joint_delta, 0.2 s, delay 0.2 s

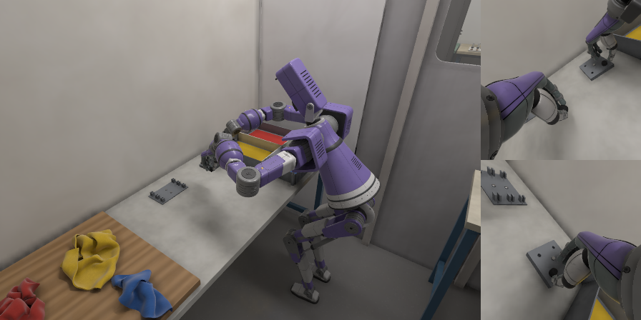R joints 123 1 -99 68 64 -57 54, 627 134 857, 0 0 -100, 92 39 0, 32, tips 15 23 125, 21 70 126, 4 71 126, -13 72 122. L joints 100 80 -59 119 69 -70 38, 503 323 931, -1 0 -100, -100 4 1, 11, tips 14 -34 124, 21 -60 125, 4 -59 126, -13 -54 122. Torso joints 330. Base. Camera -372 1278 1760, 50 -69 -52, -82 -57 -2

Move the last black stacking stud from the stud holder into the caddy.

R485501495499485509506498t500500500i500499500m500499500r500498500 L500500500500500500500489t501482494i500511496m501507497r500500500 B500500500
